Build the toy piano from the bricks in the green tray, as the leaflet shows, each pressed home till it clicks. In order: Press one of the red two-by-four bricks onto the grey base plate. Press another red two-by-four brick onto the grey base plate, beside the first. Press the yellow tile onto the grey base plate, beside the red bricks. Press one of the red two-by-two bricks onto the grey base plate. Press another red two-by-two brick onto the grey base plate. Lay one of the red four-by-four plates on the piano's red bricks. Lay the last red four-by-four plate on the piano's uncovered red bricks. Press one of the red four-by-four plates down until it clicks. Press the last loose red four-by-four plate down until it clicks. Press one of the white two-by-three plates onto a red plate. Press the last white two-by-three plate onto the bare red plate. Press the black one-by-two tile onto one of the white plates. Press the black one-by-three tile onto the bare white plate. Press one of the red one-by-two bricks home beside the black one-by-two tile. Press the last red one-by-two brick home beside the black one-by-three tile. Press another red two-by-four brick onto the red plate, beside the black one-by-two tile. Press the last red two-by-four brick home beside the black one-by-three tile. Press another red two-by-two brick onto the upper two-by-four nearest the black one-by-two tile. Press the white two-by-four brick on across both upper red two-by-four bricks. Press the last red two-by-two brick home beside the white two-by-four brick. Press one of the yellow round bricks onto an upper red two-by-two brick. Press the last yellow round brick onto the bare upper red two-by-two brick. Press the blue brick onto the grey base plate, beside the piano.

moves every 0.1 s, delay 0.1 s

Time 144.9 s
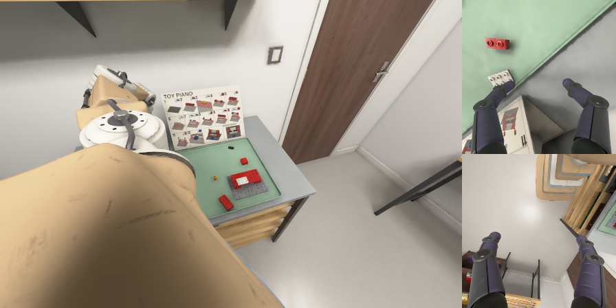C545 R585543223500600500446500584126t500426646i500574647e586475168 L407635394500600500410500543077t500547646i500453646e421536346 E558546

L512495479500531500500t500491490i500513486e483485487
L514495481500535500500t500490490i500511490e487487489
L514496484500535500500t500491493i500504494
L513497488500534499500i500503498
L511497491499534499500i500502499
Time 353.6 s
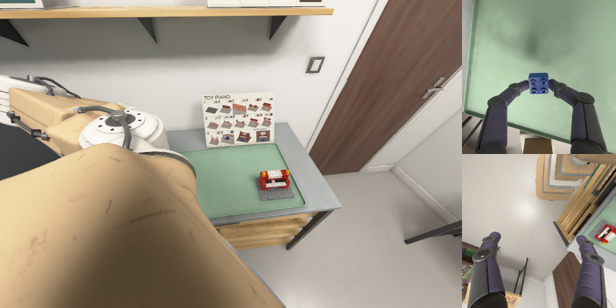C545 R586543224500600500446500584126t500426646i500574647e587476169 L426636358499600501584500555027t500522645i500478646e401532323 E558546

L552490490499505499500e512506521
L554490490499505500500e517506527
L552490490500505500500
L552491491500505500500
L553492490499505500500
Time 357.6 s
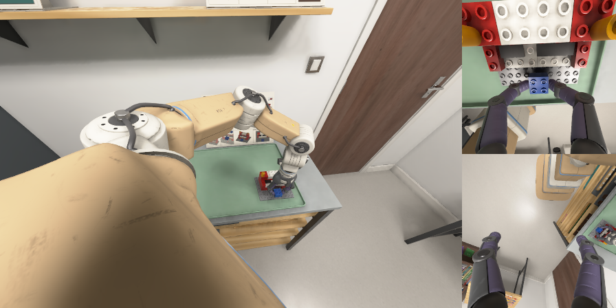C545 R585543223500600500446500584126t500426646i500574647e586476168 L553647339499600501599501511027t500522645i500478646e509548345 E558546

L499503499
L499502499
hold
L499500499
L499501499
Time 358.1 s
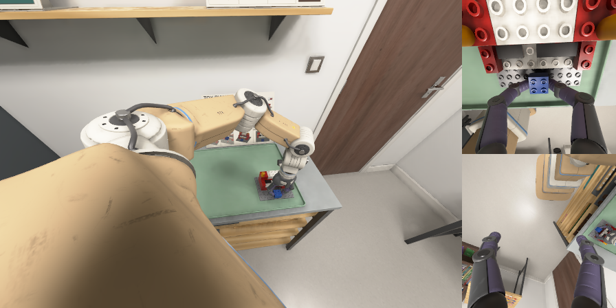C545 R585543223500600500446500584126t500426646i500574647e586476168 L553649339498600500599502511027t500522645i500478646e510549345 E558546

L499501499
L499500500
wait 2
L499499500t500496499i500507498
Lt500501500i500501500
L499498500t500502500i500498500
L499497500t500504500i500496500
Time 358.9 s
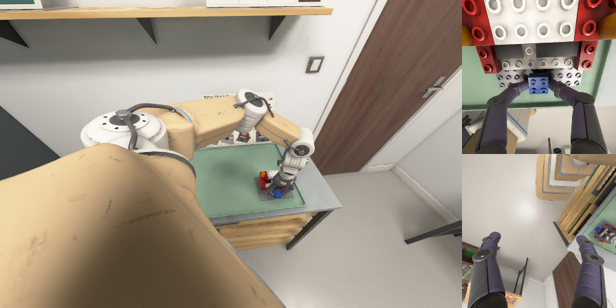C545 R585543223500600500446500584126t500426646i500574647e586476169 L553649339498600500599502511029t500523645i500477647e510550344 E558546

L499491500
L498486499
L497484499499500499500t500502500i500498500
L495486500499500498500e492489508
L489490502
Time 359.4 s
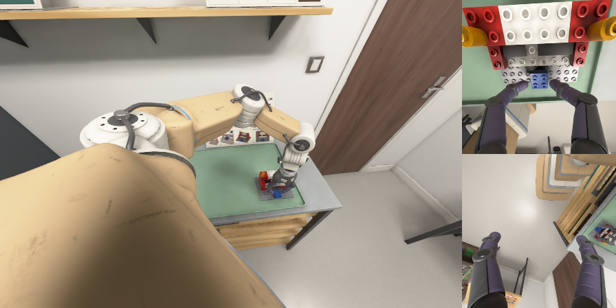C545 R585543223500600500446500584126t500426646i500574647e586476168 L552644339500600500599500511037t500527645i500473646e507545348 E558546

L482496502t500501500
L484499502t500501501
L489501501
L495503500
L498505499
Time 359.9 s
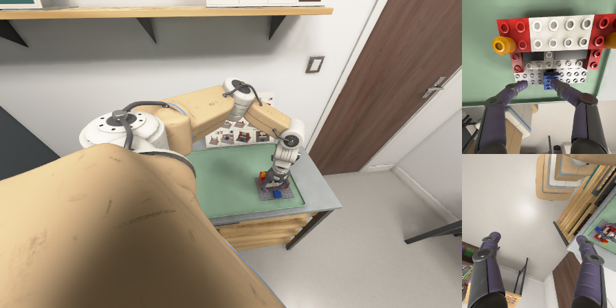C545 R585543223500600500446500584126t500426646i500574647e586476168 L546644341500600500599500511039t500528646i500473646e502545351 E558546

L499507499
L498509499
L497511499
L497511499
L496511499t500504502
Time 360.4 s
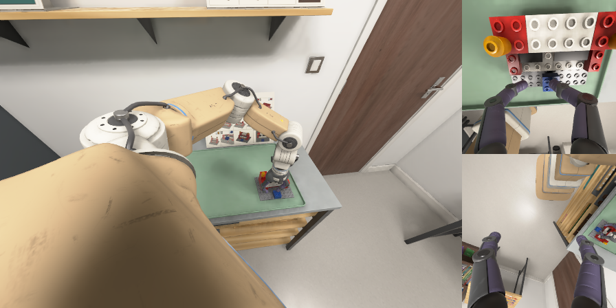C545 R585543224500600500446500584126t500426646i500574647e586476169 L547646341502600500599498511035t500524644i500473646e502546352 E558546

Lt500505502
Lt500507503
hold
L494508499t500509504
L494500499
L495491499t500510504
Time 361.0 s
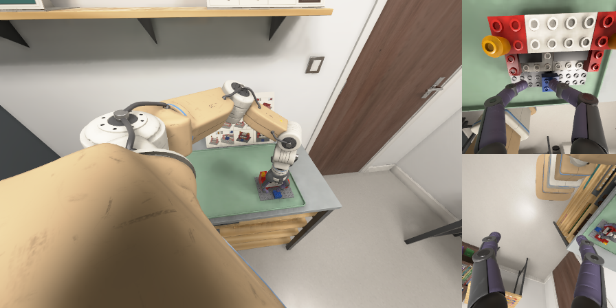C545 R585543224500600500446500584126t500426646i500574647e586476169 L546645341501600500599499511039t500529646i500473646e501546352 E558546

L498481499t500507503
L499475499t500500501
L498483499t500496499
L499493498t500495498
hold
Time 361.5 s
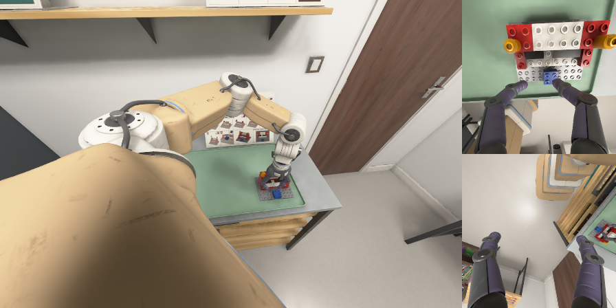C545 R585543223500600500446500584126t500426646i500574647e586476168 L546638341500600500599500511040t500530647i500473646e501542352 E558546

hold
L501494488t500505500i500494500
L504487476t500515500i500484500
L507482466
L509479458e523488486
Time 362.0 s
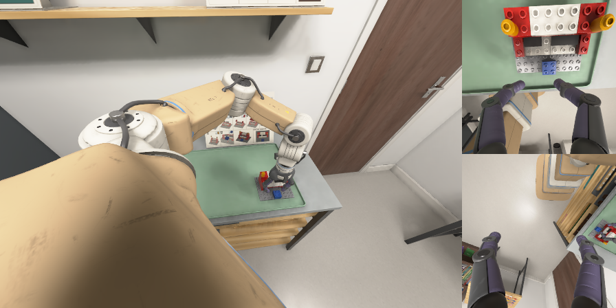C545 R585543223500600500446500584126t500426646i500574647e586476168 L548634332500600500599500511062t500540646i500462647e504540350 E558546

L510478456e527481482
L509479457e527480480
Re501500501 L507482465e522482481
L504487475e515485486
L502492487e508491492
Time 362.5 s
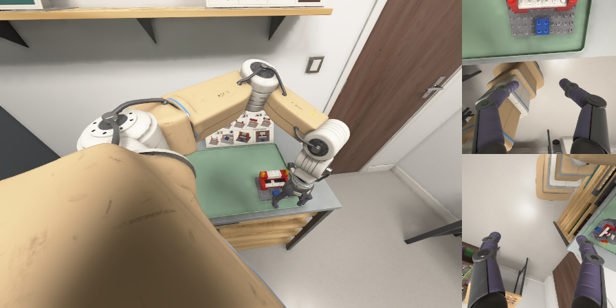C545 R585543223500600500446500584126t500426646i500574647e586476169 L553624311500600500599500511069t500543646i500457646e516530342 E558546

L500497496500500500500
hold
hold
hold
hold
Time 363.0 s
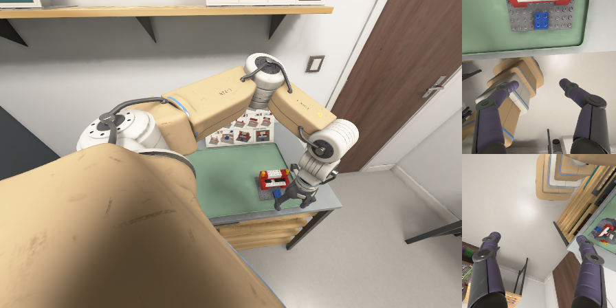C545 R585542223500600500446500584126t500426646i500574647e585475169 L553623311500600500599500511069t500543646i500457646e516529341 E558546

hold
hold
hold
hold
hold
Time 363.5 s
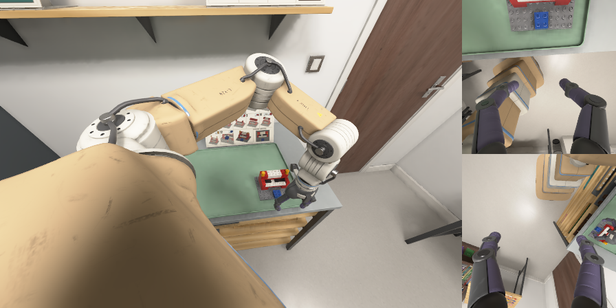C545 R585542223500600500446500584126t500426646i500574647e585475169 L553623311500600500599500511069t500543646i500457646e516529341 E558546

done
